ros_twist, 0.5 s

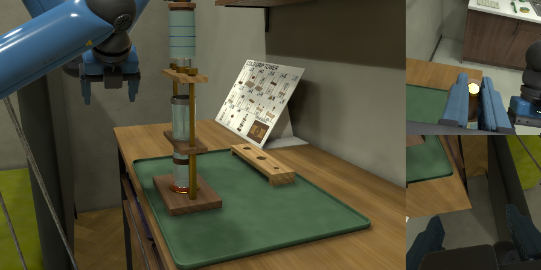R 271 -54 254, -1 69 -72, -100 -1 0, 80. L 425 -69 455, 0 -91 -42, -100 0 0, 16. Base. Camera 213 -787 378, 32 90 -29, 94 -34 0

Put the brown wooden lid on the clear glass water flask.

right_twist: {linear: {x: 0.000, y: 0.000, z: 0.000}, angular: {x: 0.00, y: 0.00, z: 0.00}}
right_gripper: {position: 0.080}
left_twist: {linear: {x: 0.000, y: 0.000, z: -0.011}, angular: {x: 0.00, y: 0.00, z: 0.00}}
left_gripper: {position: 0.038}
cmd_vel: {linear: {x: 0.000, y: 0.000}, angular: {z: 0.000}}
